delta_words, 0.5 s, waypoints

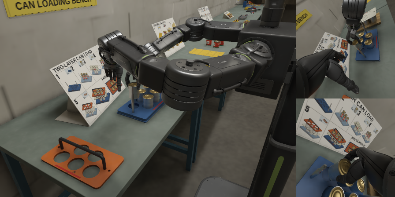R -74 452 942, 1 100 -1, -77 2 64, 47, tips 13 10 105, 20 68 106, 5 69 105, -8 35 47, -18 35 43. L -117 346 744, 0 100 0, 20 0 -98, 81, tips 13 10 103, 18 -89 104, 3 -90 105, -11 -90 102, -24 -88 86. Base. Camera 587, 0 49 87, 100 1 0

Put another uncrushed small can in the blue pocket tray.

R left 7 down 45 near 1 tipleft 1 close 15t502533491i498482497m500482495r500499501l500500500 L right 1 B500500500
